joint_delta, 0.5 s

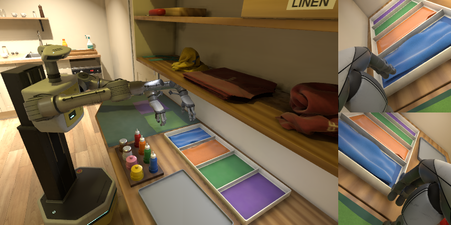R joints 104 14 -93 62 -103 101 -57, 657 53 75, 4 -6 -100, 54 -84 7, 34, tips 15 26 134, 25 76 136, 7 76 135, -11 43 71. L joints 70 31 -35 59 78 -72 -27, 837 147 75, 4 -6 -100, -55 83 -7, 104, tips 9 10 133, 26 -111 135, 7 -113 135, -11 -44 72. Torso joints 580. Base. Camera 731 -1007 699, -2 89 -46, 100 3 2

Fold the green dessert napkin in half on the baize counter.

R499502500500500499499499t500500500i500500500r500500500 L503497497495498499499500t500500500i500498499m499500500r500500500 B446587500
